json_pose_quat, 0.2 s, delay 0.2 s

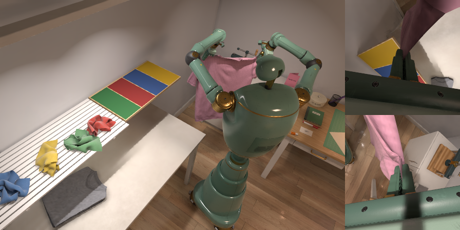R 514 -200 1378, 38 19 -91, 92 -3 38, 3. L 516 224 1380, 20 28 -94, -98 2 -20, 2. Base. Camera -940 753 2302, 69 -16 -70, -16 -98 8
{"right": {"position": [0.514, -0.200, 1.378], "rotation": [0.070, 0.688, 0.693, 0.205], "gripper": 0.003}, "left": {"position": [0.516, 0.224, 1.380], "rotation": [0.173, -0.698, 0.695, 0.031], "gripper": 0.002}, "base": [0.000, 0.000, 0.000]}

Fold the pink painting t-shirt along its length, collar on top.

{"right": {"position": [0.514, -0.200, 1.337], "rotation": [0.071, 0.688, 0.693, 0.204], "gripper": 0.004}, "left": {"position": [0.517, 0.224, 1.339], "rotation": [0.173, -0.697, 0.695, 0.032], "gripper": 0.000}}
